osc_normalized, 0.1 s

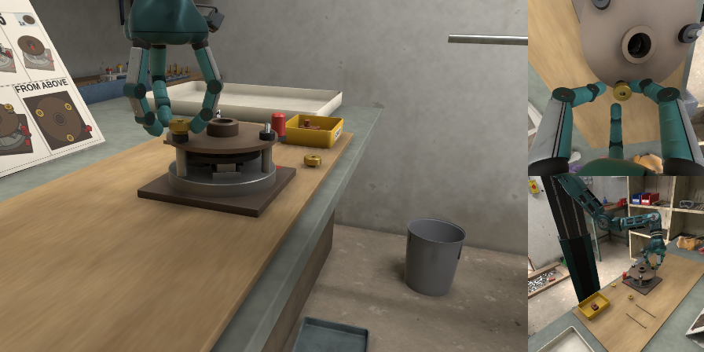R 449 324 115, -1 1 -100, -91 41 1, 39, tips 0 -26 152, 27 15 153, -22 13 153. Base. Camera 21 681 237, 58 -74 -34, -78 -62 2

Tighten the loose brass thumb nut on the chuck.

[0.008, -0.009, -0.001, -0.006, -0.001, -0.280, 0.68, 0.000, 0.000, 0.000, -0.007, -0.003, -0.003, 0.000, 0.000, 0.000, 0.000, 0.000, 0.000]
